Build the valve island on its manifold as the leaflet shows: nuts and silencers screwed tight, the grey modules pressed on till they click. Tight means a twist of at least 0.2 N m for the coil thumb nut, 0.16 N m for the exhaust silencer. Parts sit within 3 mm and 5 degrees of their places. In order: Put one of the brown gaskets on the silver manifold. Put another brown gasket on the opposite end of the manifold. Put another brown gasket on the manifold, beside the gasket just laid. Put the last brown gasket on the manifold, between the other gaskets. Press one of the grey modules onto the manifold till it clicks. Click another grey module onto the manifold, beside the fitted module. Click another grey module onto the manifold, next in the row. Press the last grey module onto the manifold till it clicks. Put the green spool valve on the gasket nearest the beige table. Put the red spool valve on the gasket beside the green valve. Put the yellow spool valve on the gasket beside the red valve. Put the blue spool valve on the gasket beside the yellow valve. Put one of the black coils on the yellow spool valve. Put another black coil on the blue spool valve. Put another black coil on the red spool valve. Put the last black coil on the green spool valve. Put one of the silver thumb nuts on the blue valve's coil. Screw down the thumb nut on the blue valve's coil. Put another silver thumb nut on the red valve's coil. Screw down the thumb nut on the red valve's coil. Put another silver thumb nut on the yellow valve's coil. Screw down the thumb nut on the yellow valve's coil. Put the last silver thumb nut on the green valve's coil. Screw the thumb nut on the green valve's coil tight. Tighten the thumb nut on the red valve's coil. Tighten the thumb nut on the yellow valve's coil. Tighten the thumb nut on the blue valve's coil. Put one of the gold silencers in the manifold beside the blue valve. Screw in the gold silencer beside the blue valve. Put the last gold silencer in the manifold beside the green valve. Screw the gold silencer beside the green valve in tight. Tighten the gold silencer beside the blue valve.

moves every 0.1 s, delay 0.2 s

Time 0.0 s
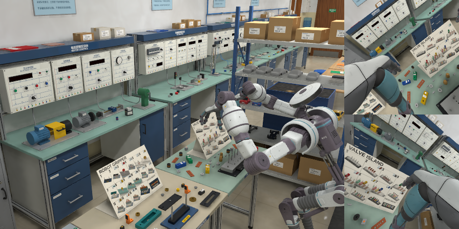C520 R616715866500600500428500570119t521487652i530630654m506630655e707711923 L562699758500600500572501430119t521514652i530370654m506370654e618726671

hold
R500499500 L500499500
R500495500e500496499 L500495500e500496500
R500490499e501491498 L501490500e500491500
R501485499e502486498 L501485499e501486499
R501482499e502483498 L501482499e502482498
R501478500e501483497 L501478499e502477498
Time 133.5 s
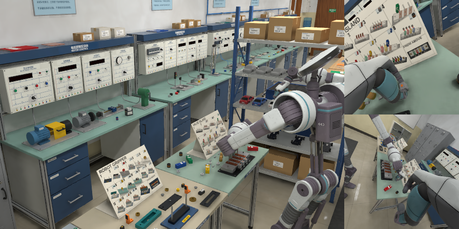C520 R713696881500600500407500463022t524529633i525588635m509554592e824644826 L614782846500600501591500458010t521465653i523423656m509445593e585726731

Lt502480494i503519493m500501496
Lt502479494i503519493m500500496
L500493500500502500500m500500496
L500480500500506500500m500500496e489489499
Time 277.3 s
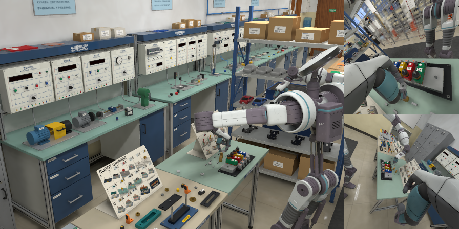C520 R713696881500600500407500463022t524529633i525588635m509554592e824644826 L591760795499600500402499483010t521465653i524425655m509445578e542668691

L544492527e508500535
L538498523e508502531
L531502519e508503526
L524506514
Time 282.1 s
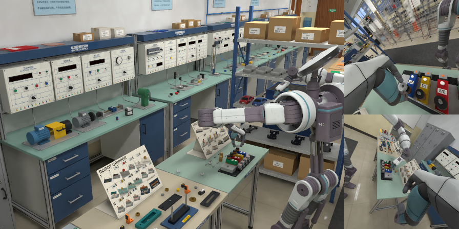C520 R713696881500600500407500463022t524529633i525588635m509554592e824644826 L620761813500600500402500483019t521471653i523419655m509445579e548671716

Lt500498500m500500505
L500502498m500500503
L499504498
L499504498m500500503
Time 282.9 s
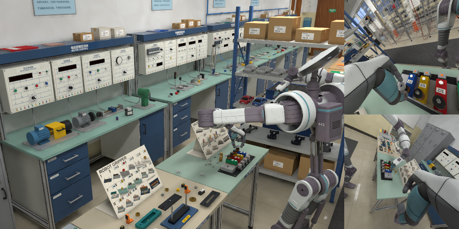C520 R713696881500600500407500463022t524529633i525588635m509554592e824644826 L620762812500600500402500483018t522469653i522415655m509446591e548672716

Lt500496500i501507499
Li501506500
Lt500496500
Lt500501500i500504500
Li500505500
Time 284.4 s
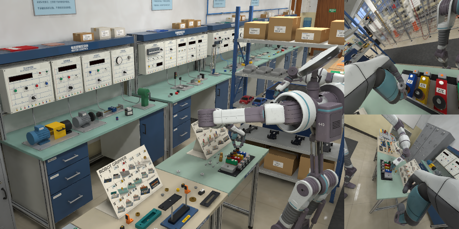C520 R713696881500600500407500463022t524529633i525588635m509554592e824644826 L620762812500600500402500482009t522465653i524424655m509446584e548672716

hold
hold
Lm500499498
hold
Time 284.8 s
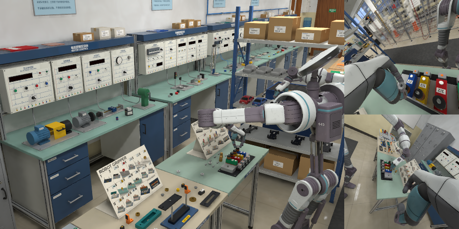C520 R713696881500600500407500463022t524529633i525588635m509554592e824644826 L620762812500600500402500482009t522465653i524423655m509446579e548672716

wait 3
Lt501493498i501506498m500500502
Lt500504500i500496500m500500503
Lt500505500i500495500m500500504
hold
Lm500500503
hold
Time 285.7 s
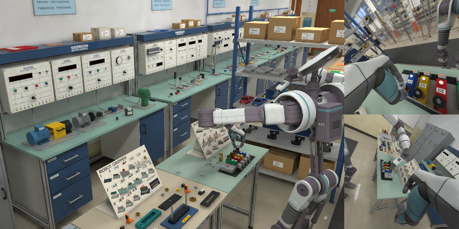C520 R713696881500600500407500463022t524529633i525588635m509554592e824644826 L620762812500600500402500482014t522467653i524420654m509445582e548672716

Lt500499500i500502500m500500502
Lt501494499i501507499
Lt501486498i501513498m500500501
Lt502483497i502516496m500500501
Lt498485497i503516496
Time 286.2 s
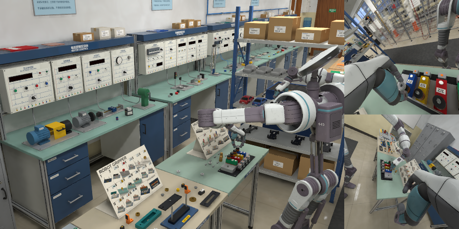C520 R713696881500600500407500463022t524529633i525588635m509554592e824644826 L620762812500600500402500483014t522468652i524421654m509445585e548672716

Lt497485496m500500501
Lt497485496i504516495
Lt498484496i504516495m500500501
Lt498483497i504516495
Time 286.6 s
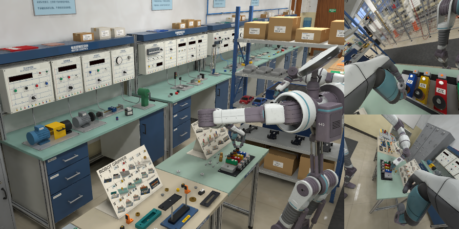C520 R713696881500600500407500463022t524529633i525588635m509554592e824644826 L620762812500600500402500482009t519464652i525424655m509445586e548672716

Lt499482497i504517495
Lt500481497
Lt502481497i501517495
Lt503482497i498516495
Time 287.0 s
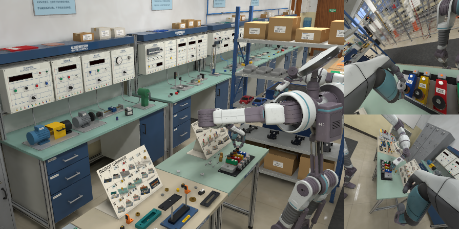C520 R713696881500600500407500463022t524529633i525588635m509554592e824644826 L620762812500600500402500482005t513461653i532427655m509445587e548672716

Lt496498500i503502500
Lt495501500i504498500
Lt496503500i504497500m500500501
Lt501505500i499494500
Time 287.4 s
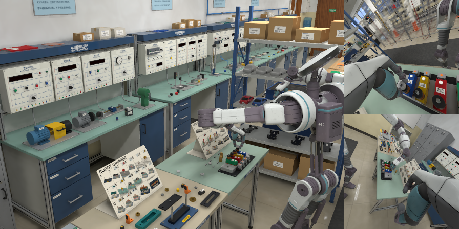C520 R713696881500600500407500463022t524529633i525588635m509554592e824644826 L620762812500600500402500482000t505457652i539431655m509445587e548672716

Lt508509500i492492500
Lt515509500i486491500
Lt515507500i486494500
Lt510500499i491501499
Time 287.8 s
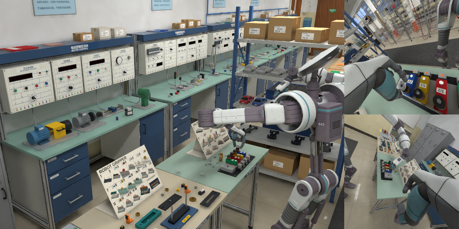C520 R713696881500600500407500463022t524529633i525588635m509554592e824644826 L620762812500600500402500483006t506462653i538425655m509446588e548672716

Lt505491498i497510498
Lt503484497i501516497
Lt499484497i502516496
Li503515496
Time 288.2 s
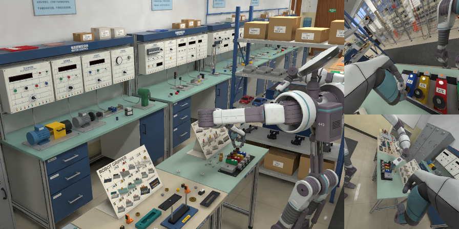C520 R713696881500600500407500463022t524529633i525588635m509554592e824644826 L620762812500600500402500483011t521465652i524422654m509445588e548672716

Lt498485496i504515495
Lt498484496i504516495
Lt498483497i504516495
Lt499482497i504516495
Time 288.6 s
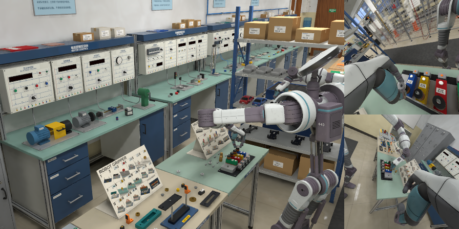C520 R713696881500600500407500463022t524529633i525588635m509554592e824644826 L620762812500600500402500482008t518464652i525424655m509445588e548672716

Lt500482497i504517495
Lt502481497i502517495
Lt503482497i499517495
Lt497497500i503502500
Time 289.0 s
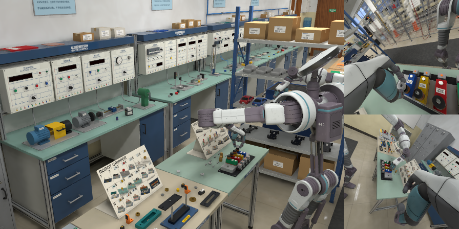C520 R713695881500600500407500463022t524529633i525588635m509554592e824644826 L620762812500600500402500482003t511460652i534427654m509445588e548672716

Lt496500500i503499500
Lt496502500i505498500
Lt499504500i502496500
Lt505508500i495493500
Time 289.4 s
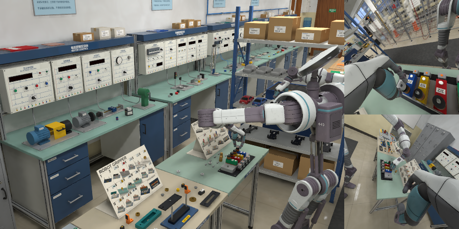C520 R713696881500600500407500463022t524529633i525588635m509554592e824644826 L620762812500600500402500482000t505457652i539430655m509445588e548672716

Lt513510500i488491500
Lt516508500i485492500
Lt512503500i488498500
Lt507494499i495506499
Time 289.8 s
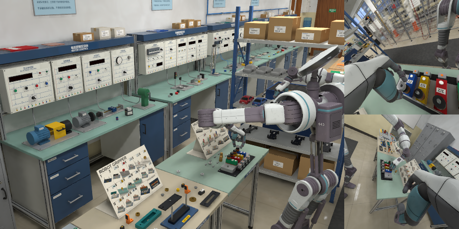C520 R713696881500600500407500463022t524529633i525588635m509554592e824644826 L620762812500600500402500483010t509465653i535423655m509445588e548672716

Lt503486498i499514497
Lt502483497i501516496
Lt498485497i502516496
Li504515495
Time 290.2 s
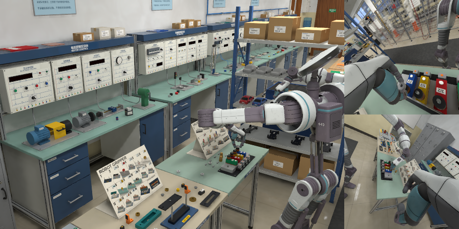C520 R713696881500600500407500463022t524529633i525588635m509554592e824644826 L620762812500600500402500483010t522465652i524423654m509445588e548672716

Lt497485496i504516495
Lt498483496i505516495
Lt498482496i504516495
Lt499482497i504517495
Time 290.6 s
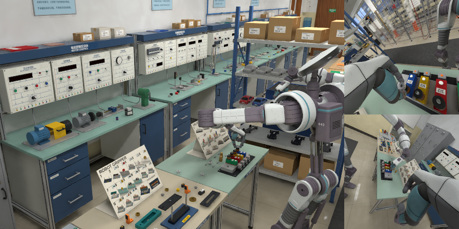C520 R713696881500600500407500463022t524529633i525588635m509554592e824644826 L620762812500600500402500482008t518464653i526425654m509445588e548672716

Lt500481497i502517495
Li500517495
Lt504483497i498516495
Lt497499500i504501500
